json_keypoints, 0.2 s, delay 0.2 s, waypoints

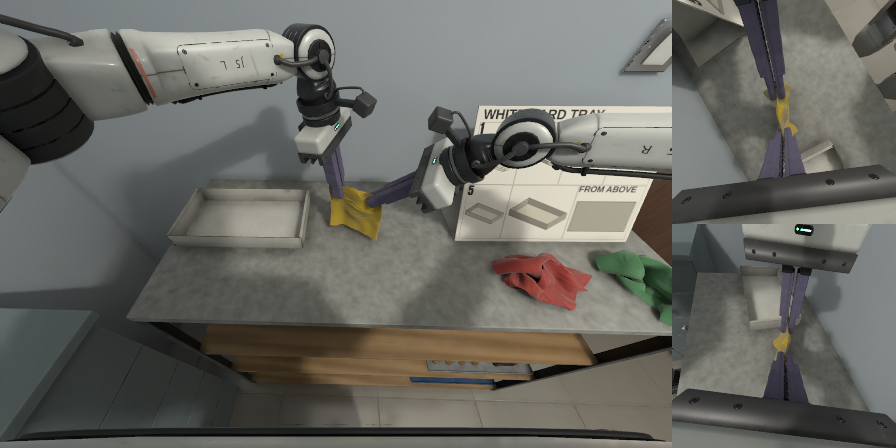R 513 -81 1021, 33 62 -71, 91 -40 8, 3. L 544 -7 1018, 3 -18 -98, -91 40 -10, 4. Base. Head 0 49. Camera 148 0 1355, 66 0 -75, 0 -100 0
{"right": {"points": [472.5, -154.6, 1107.1, 502.3, -76.2, 1020.5, 522.9, -85.3, 1022.3]}, "left": {"points": [541.3, 14.6, 1136.4, 533.6, -2.3, 1017.3, 555.3, -11.8, 1019.6]}, "base": [0.0, 0.0, 0.000], "head": [0.000, 0.848]}

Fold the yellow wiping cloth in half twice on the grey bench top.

{"right": {"points": [517.1, -155.8, 1105.3, 525.6, -72.6, 1018.6, 545.3, -74.3, 1021.2]}, "left": {"points": [524.9, 25.1, 1134.6, 530.2, 6.3, 1015.8, 550.1, 4.8, 1018.6]}, "base": [-0.5, 0.0, 0.000], "head": [0.003, 0.847]}
